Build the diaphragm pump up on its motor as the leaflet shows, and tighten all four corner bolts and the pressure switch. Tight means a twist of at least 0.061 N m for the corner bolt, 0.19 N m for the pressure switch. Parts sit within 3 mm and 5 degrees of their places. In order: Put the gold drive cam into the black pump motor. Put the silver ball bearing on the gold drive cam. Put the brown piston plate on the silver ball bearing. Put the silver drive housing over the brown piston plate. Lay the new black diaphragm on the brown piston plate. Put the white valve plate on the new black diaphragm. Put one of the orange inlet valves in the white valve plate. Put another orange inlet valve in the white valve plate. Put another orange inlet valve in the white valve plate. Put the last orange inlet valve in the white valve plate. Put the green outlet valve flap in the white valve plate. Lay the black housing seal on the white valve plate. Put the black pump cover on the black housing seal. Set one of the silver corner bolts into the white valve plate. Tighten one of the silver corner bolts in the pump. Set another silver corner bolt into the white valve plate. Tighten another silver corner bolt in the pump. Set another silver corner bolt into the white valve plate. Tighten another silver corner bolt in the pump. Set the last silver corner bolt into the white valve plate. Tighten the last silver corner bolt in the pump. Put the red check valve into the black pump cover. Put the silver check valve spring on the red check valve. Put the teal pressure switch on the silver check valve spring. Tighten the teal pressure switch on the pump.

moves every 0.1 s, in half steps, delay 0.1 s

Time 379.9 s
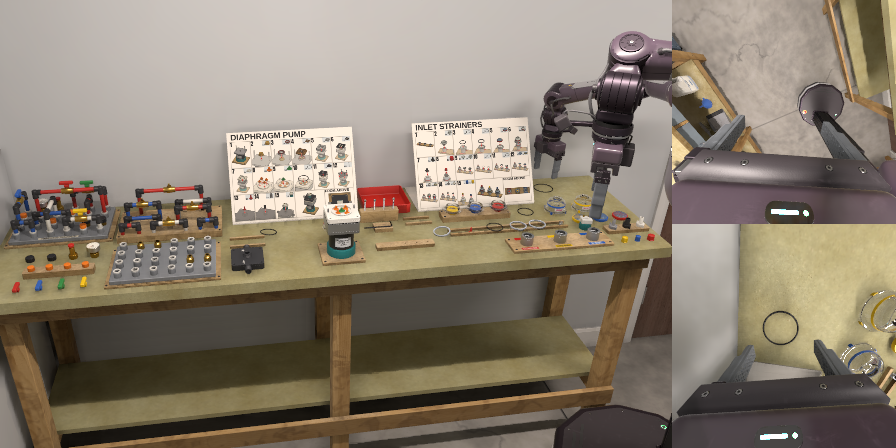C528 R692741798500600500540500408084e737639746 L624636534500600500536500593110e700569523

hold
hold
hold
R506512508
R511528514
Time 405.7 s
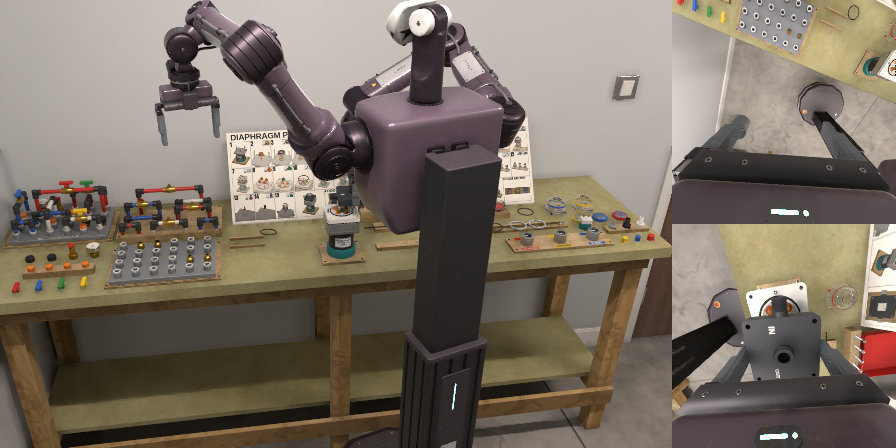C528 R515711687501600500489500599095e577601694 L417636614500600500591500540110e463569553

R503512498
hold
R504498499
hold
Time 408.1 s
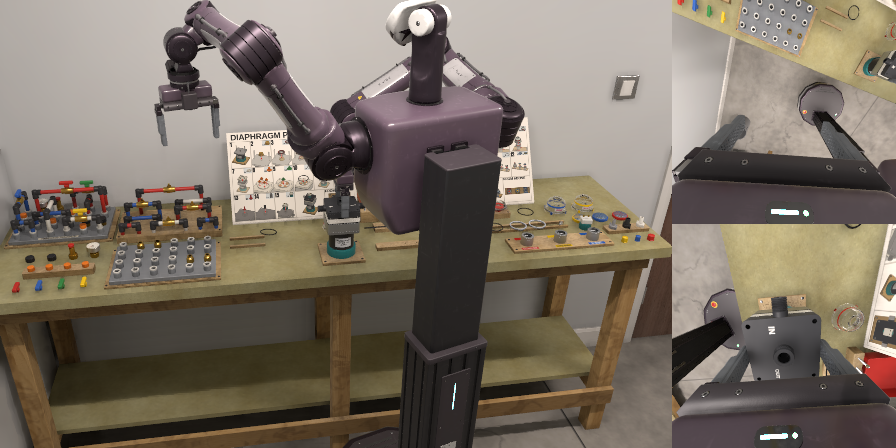C528 R506718685500600500485500599095e568607693 L417636614500600500591500540110e463569553

hold
hold
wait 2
R503502498500500500514
R503502498500500500510
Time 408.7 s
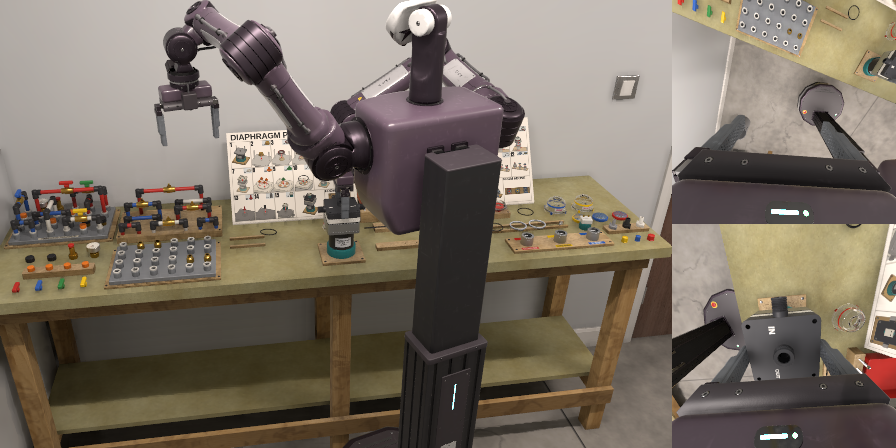C528 R506718685500600500485500599095e568607693 L417636614500600500591500540110e463569553

hold
hold
hold
hold
R503494500
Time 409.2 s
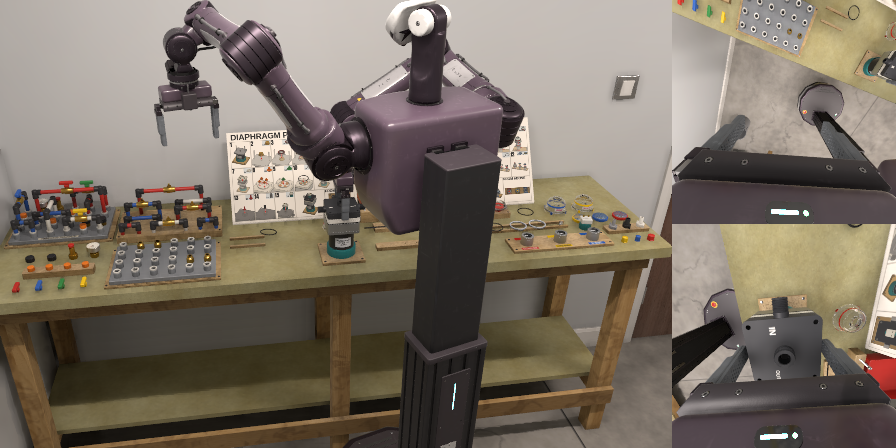C528 R506719685500600500485500599105e568607693 L416636614500600500591500540110e463569553

R506474501
R507450502
R511432511500502500500
R517428528500506500460
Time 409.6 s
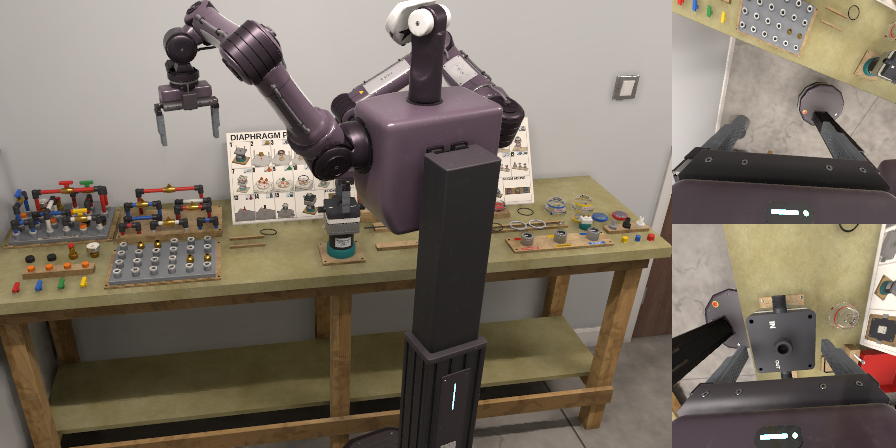C528 R507709686500600500485500599105e572601692 L417636614500600500591500540110e463569553

R523448558500510500460e533470500
R531474585500512500460e531484504
R534498598500514500460
R535516600499514498460
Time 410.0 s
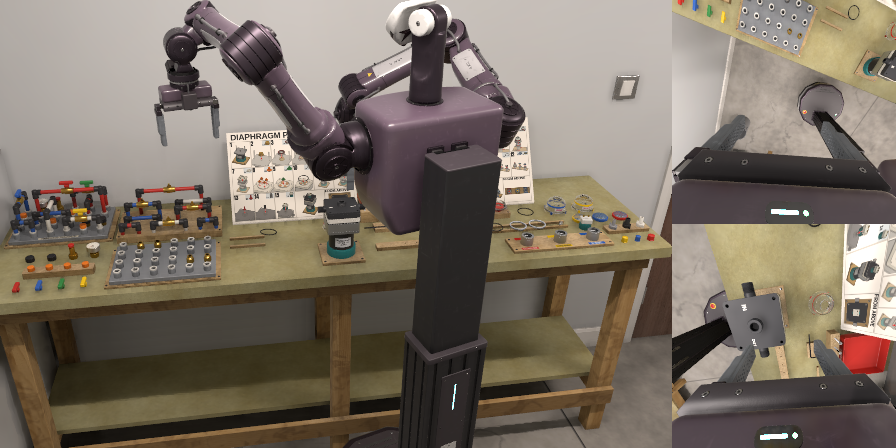C528 R513703703500600500494500600070e580598693 L417636614500600500591500540110e463569553

R536534594500512500460e513538520
R535546587501512502460e515554526
R535560580500512500460e509574528
R533570574500512500470e503578523
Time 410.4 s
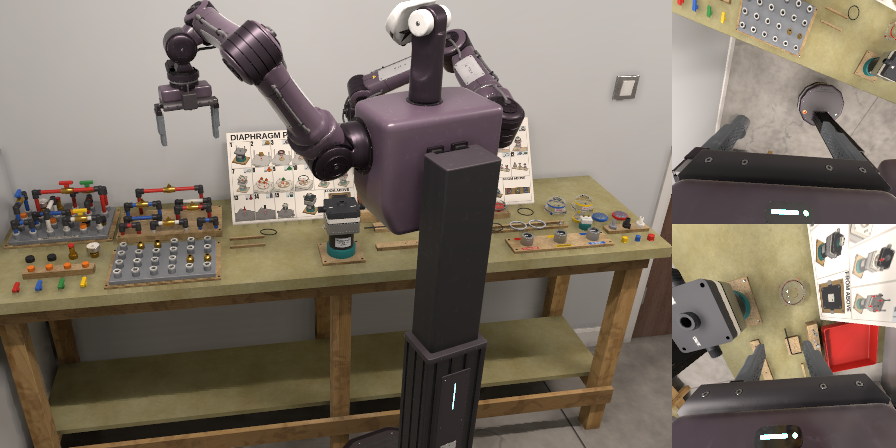C528 R520713723500600500504500600040e583609699 L417636614500600500591500540110e463569553

R530572571500510500500e494574515
R526562566503508500500e488560507
R519548544503506500500e487550503
R510536520501504502500e490540500
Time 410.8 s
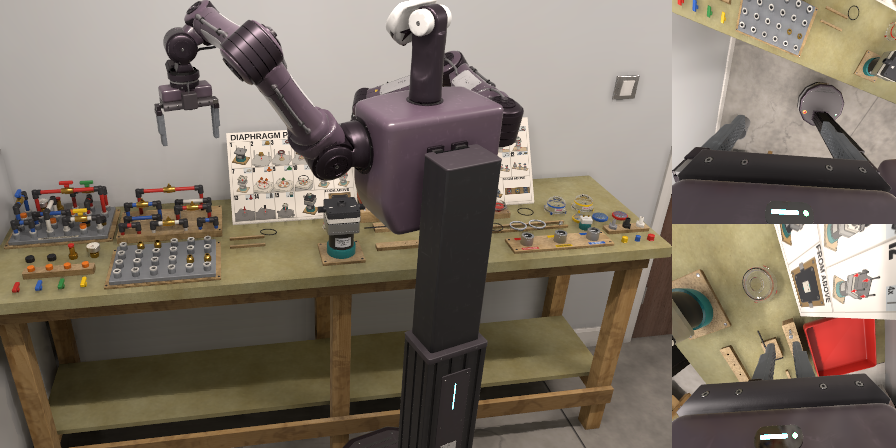C528 R526727737500600500510500599024e582622701 L417636614500600500591500540110e463569553

R505518506e496526501
R504504499
R504498499
L504498499
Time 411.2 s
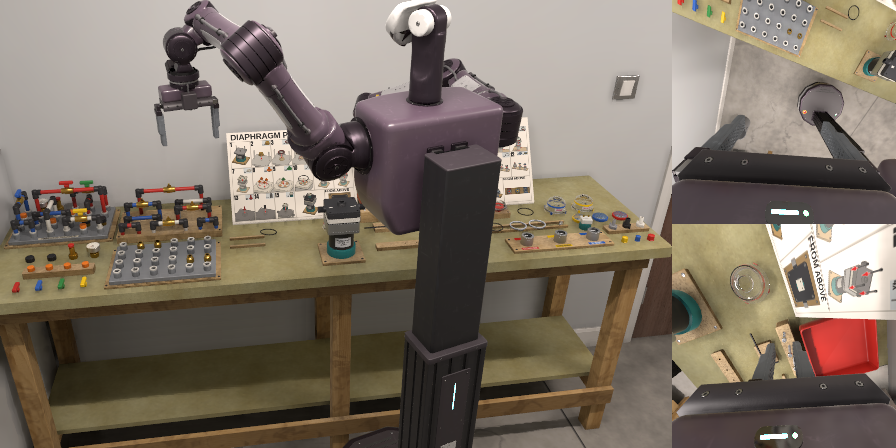C528 R526730738500600500511500599024e583625701 L417636614500600500591500540110e463569553

R502502499
R503514498
R506526498
R506530501
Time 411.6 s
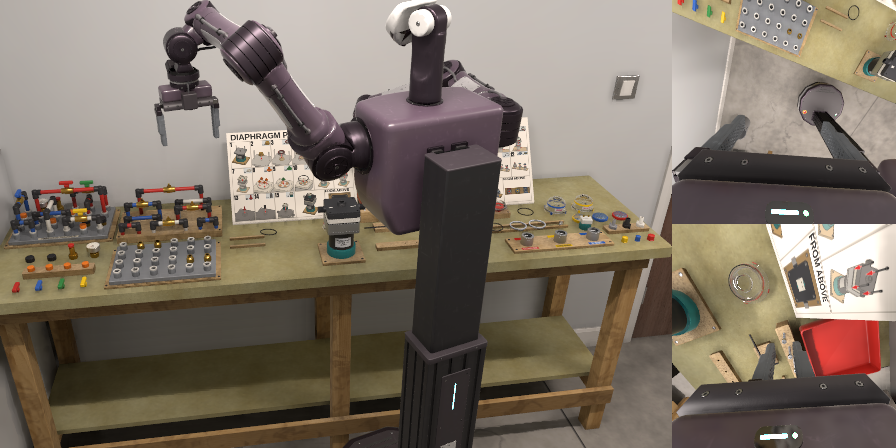C528 R526733738500600500511500599024e582627701 L417636614500600500591500540110e463569553

R503530500
R503524498
R503512498
R503504498
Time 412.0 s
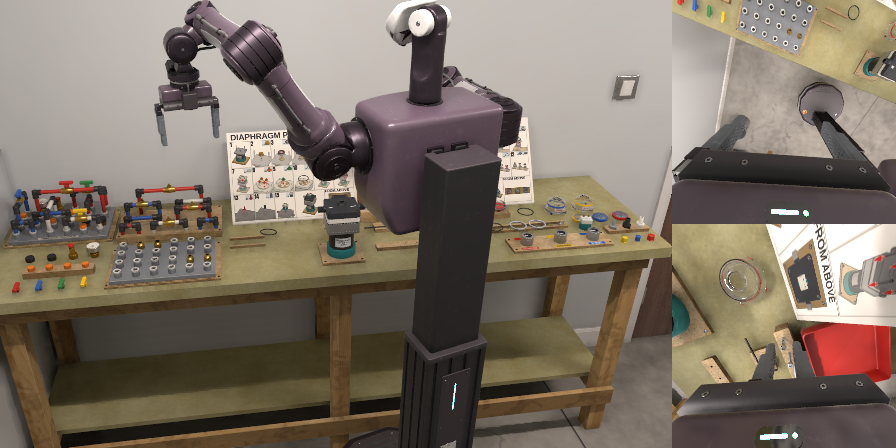C528 R526738738500600500511500599024e581631701 L417636614500600500591500540110e463569553

R503500498500500500476
hold
R502498499
hold
